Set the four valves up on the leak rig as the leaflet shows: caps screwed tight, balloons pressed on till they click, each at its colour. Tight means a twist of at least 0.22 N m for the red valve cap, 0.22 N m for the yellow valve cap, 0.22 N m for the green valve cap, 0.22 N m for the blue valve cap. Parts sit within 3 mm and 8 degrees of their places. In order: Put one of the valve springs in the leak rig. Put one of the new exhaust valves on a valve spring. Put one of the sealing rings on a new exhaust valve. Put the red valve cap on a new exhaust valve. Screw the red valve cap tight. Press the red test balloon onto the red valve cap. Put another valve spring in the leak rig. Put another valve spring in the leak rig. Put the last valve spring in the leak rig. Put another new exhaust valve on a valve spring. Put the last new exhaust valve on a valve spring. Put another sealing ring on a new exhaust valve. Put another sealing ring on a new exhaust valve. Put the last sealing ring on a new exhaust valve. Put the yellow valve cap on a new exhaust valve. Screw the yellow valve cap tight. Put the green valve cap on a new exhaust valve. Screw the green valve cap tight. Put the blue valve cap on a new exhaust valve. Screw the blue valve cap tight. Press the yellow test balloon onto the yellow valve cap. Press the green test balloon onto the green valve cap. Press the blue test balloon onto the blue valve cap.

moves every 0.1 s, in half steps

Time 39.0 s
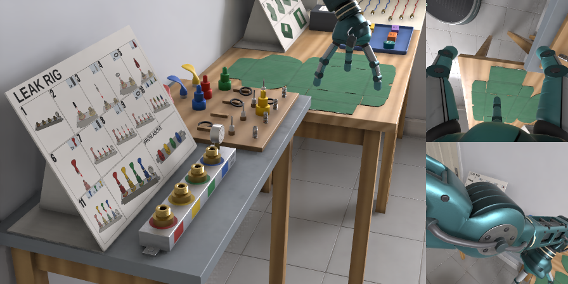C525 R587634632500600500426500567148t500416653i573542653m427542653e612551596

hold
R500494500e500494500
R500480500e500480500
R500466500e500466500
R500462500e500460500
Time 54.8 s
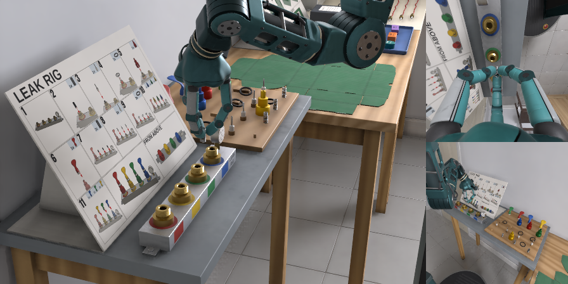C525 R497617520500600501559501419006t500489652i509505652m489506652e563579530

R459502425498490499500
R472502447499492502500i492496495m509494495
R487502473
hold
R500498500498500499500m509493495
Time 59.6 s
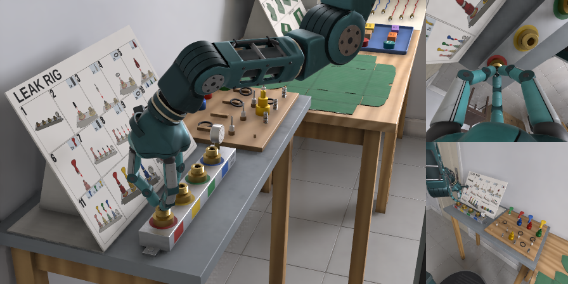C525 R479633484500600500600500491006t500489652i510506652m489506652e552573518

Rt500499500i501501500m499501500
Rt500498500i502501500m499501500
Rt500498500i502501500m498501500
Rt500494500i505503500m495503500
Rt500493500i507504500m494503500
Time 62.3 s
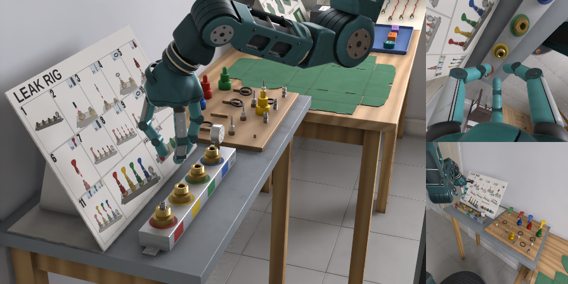C525 R486618501500600500596500472026t500479652i519511653m482511652e558577525

R534498598500528500500
R534500598500528500500
R534500596501526498500
R534502596501526498500
R534502598503528499500
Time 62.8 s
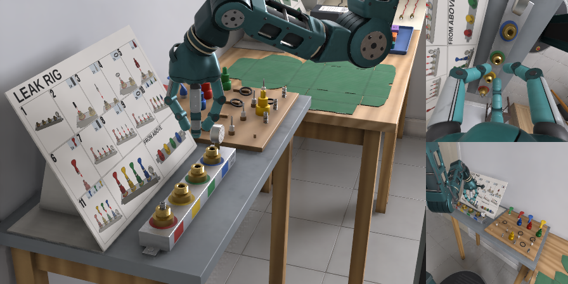C525 R494618526500600499586499450026t500479652i519511653m482511652e569580534

R534502598503528499500
R534500598502526501500
R536502599502526501500
R536500597501528498500
R534500596501528498500
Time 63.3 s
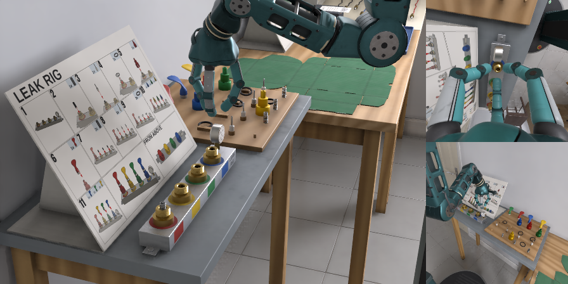C525 R503618551500600499572499430026t500479652i519511653m482511652e578581538

R532500597502526501500
R531504594502526501500
R528518585503522499500
R525532573503520499500
R521542565503518499500
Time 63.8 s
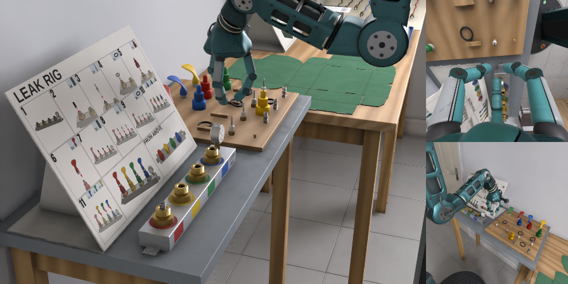C525 R510622573500600499556499417026t500479652i519511653m482511652e580581539

R519542560502516501500
R515544543502510501500
R510542523502506501500
R504536510
R501524503
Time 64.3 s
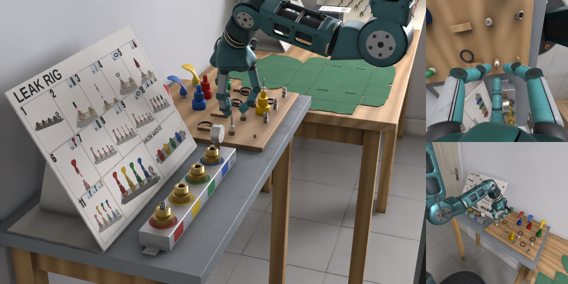C525 R513632581500600500550500413026t500479652i519511653m482511652e581581538

R500512500
hold
hold
R500510500
R501522498
R500534500
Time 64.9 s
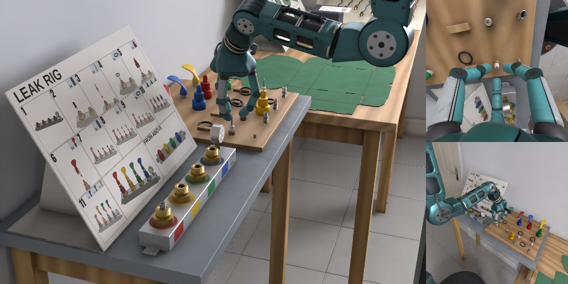C525 R513635581500600500550500413026t500479652i519511653m482511652e581581538

R500538500
R499532502
R500524500
R500512500
hold
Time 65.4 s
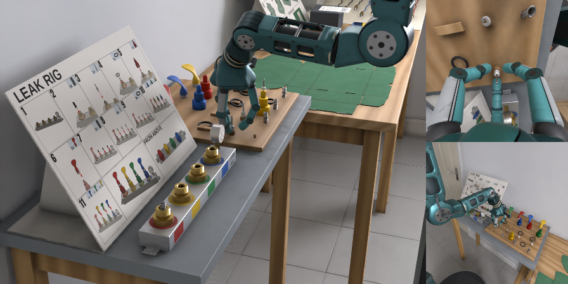C525 R513643581500600500550500413026t500479652i519511653m482511652e581581538

R500500500
hold
Rt500503500i497498500m502499500
Rt500505500i495497500m504498500
hold
Rt500505500i495497500m504498500
Rt500505500i495497500m504498500
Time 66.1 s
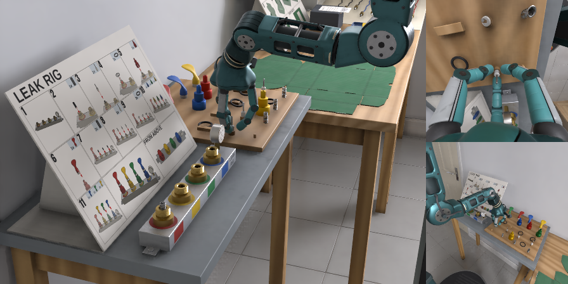C525 R513643581500600500550500413016t500484652i514508653m485509652e581581538

Rt500505500i495497500m504498500
Rt500505500i495497500m504498500
Rt500505500i495497500m505497500
Rt500502499i496498498m503498498
Rt500505497i492496495m508496495
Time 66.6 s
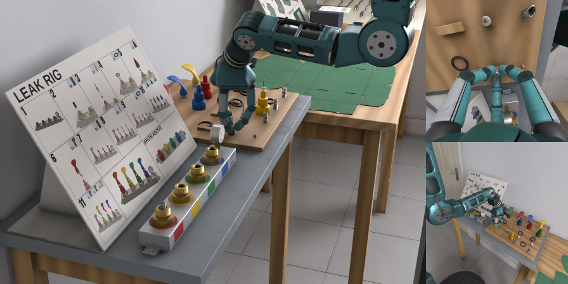C525 R512642581500600500550500413007t500489653i510506654m488507654e581581538

Rt500507495i489494492m511494493
Rm510494494
Ri491495494
hold
hold
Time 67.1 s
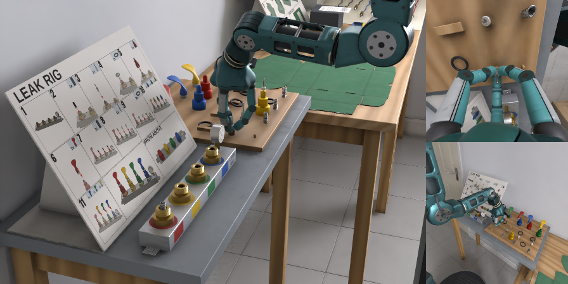C525 R512643581500600500550500413006t500490652i509505652m489506652e581581538

R500490500
R500478500
R501462498
R500452494
R493438475500498500500
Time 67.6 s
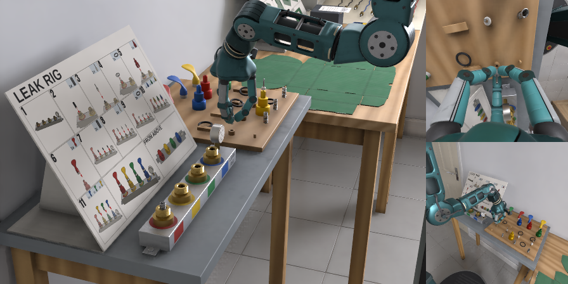C525 R513636581500600500550500413006t500489652i509505652m489506652e582581538

R484428459498494499500
R480422449499494497500
R479426444501494498500
R477446430500492500500
R471470417498490499500
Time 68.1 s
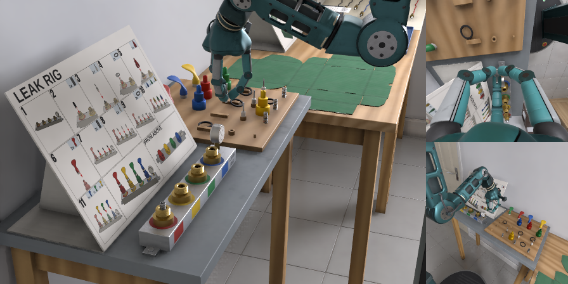C525 R508618567500600501555501416006t500489652i509505652m489506652e579581539

R467490405498488499500
R463498401498488499500
R461502398498488499500
R461502398498488499500
R464502397498488499500
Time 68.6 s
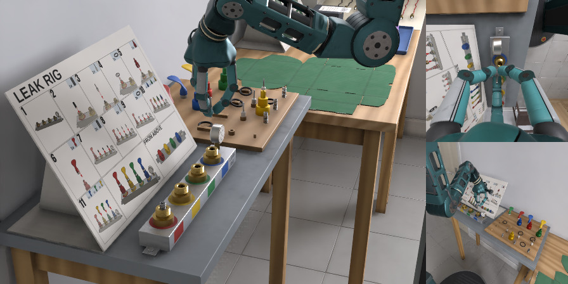C525 R499617542500600501563500422006t500489652i509505652m489506652e572581537

R464502397497488501500
R464502397497488501500
R463502399500488500500
R463502399500488500500
R463502399498488499500
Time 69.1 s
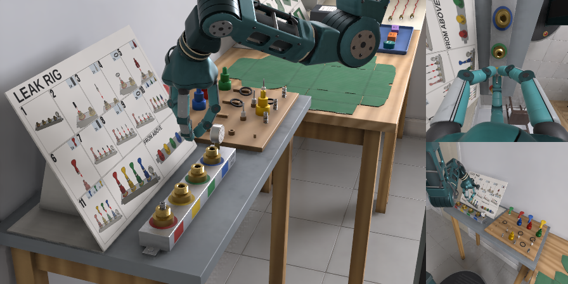C525 R490618516500600501571501430006t500489652i509505652m489506652e561578529

R463500399497488501500
R464500401497488501500
R468510407498488499500
R472518415498486499500
R475526429499486502500
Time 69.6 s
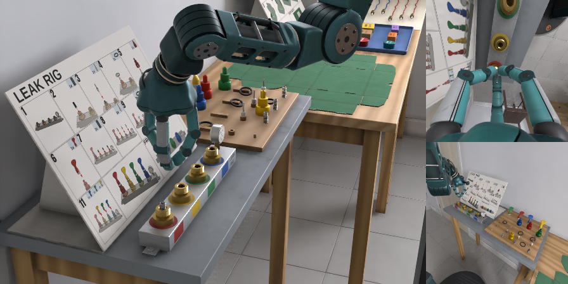C525 R482620491501600500578500438006t500489652i509505652m489506652e550572517

R479530444499488502500
R489526468
R496518488
R500508500
hold
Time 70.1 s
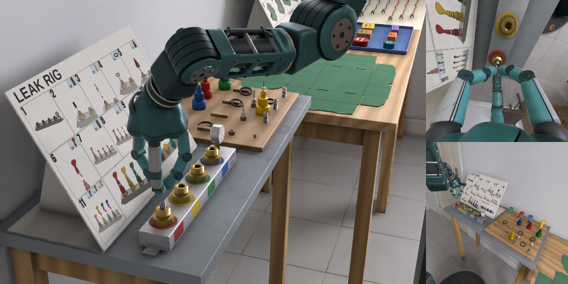C525 R479625483500600500582500442006t500489652i509505652m489506652e547569512

hold
R500500500500498500500
hold
hold
R499506502t500506497i492496496m510494494
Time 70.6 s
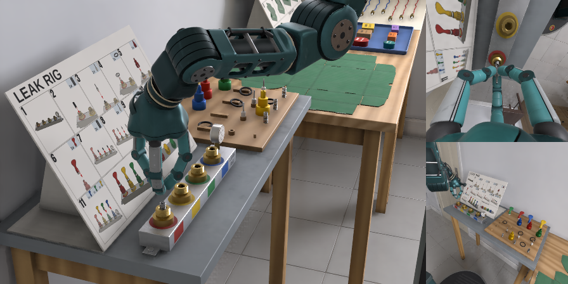C525 R479625483500600500582500443006t500489652i509505652m489506652e547569512

R499512502
R502516501
R500518500
R500518500
R500514500
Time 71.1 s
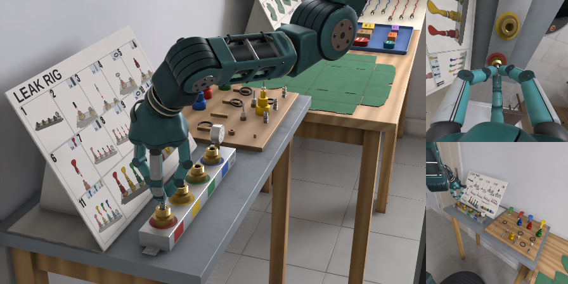C525 R480629484500600500582500443006t500489652i509505652m489506652e547569513

R500512500
R500510500
R500508500
R500506500
hold
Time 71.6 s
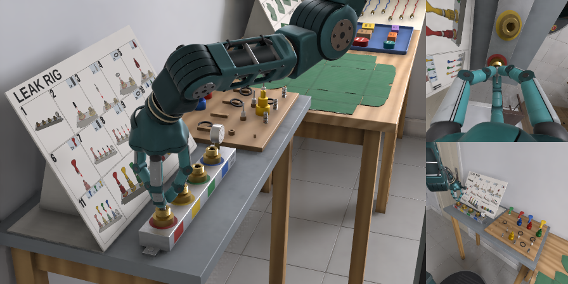C525 R480632484500600500582500443006t500489652i509505652m489506652e547569512

hold
Rt500505498i493496497m507495496
Rt500502499i498499499m502498499
Rt500499500i501500500m499500500
Rt500499500i501501500
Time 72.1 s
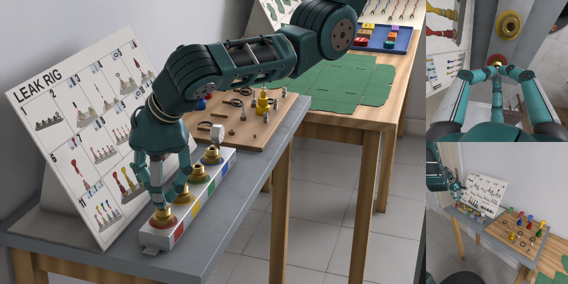C525 R480632484500600500582500443008t500488652i510506652m488507652e547569512

Rt500498500i502501500m499501500
Rt500497500i502501500m498501500
Rt500494500i506503500m495503500
Rt500489500i510506500m490506500
Rt500484500i514508500m486508500
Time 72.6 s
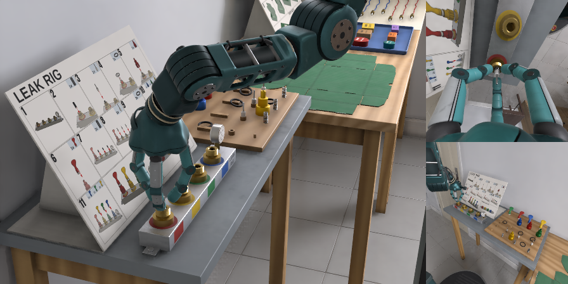C525 R480632484500600500582500443025t500479652i517510652m481511652e547569512

Ri512507500m490506500
hold
hold
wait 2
R500498500
R500490500
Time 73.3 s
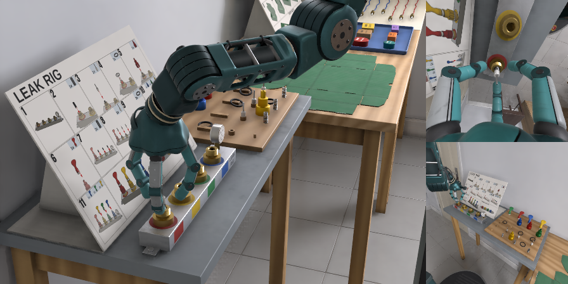C525 R480632484500600500582500443045t500469652i527516652m473515652e547569512

R502482501
R502472501
R502464501
R500460500
R500462500
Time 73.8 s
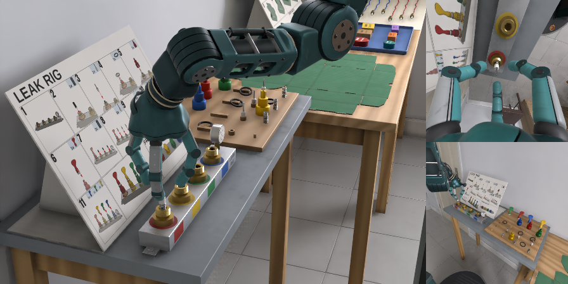C525 R480625484500600500582500443045t500469652i527516652m473515652e547570513

R498468499
R498478499
R500488500
hold
hold
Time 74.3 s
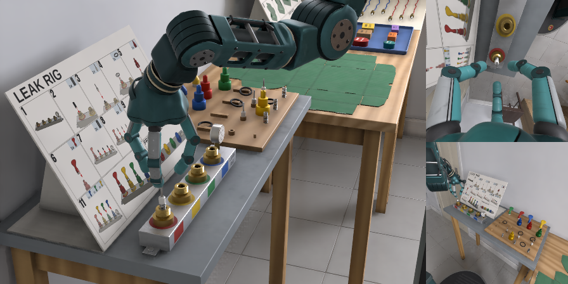C525 R480619484500600500582500443045t500469652i527516652m473515652e547569512

hold
Rt500497501i502501501m497502501
Rt500484504i513508504m486508504
Rt500465504i530517504m470517504
Rt500456501i540523500m461523500
Rt500464497i534520496m466520496
Rt500479496
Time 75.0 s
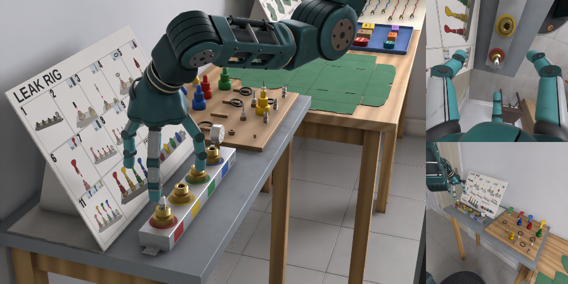C525 R480620484500600500582500443132t500425655i564537656m436537655e547569512

Rt500490497m491505497
hold
hold
R503494520500506500500t500511500i496498500m504498500
R509488542500512500500t500515500i491495500m509495500
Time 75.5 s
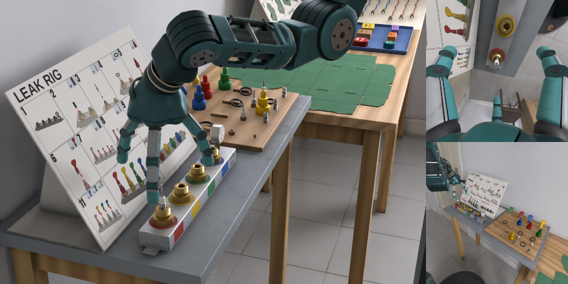C525 R480619485500600500581500442148t500417653i572542653m428542653e547570513

R515482569500520500500t500512500i490494500m510494500
R522478584500524500500t500507500i491495500m510494500
R520486599500526500500t500504500i491495500m510494500
R520496605500528500500t500504500i490494500m510494500
R520502610501530498500t500505500i490494500m510494500
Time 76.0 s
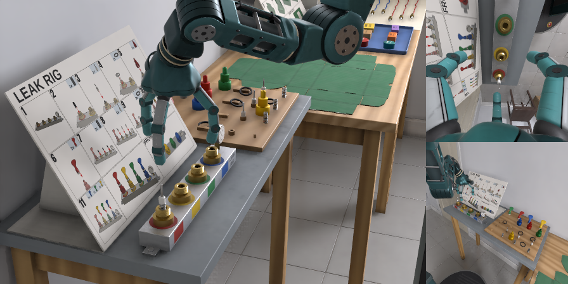C525 R484615504500600500569500428118t500432653i558534653m443533653e553575523

R518502609501530498500t500506500i491495500m510494500
R517504606503530499500t500507500i490494500m510494500
R517504606502530501500t500508500i490494500m510494500
R517502606502530501500t500508500i490494500m510494498
R517502606500530500500t500508500i490494494m510494493
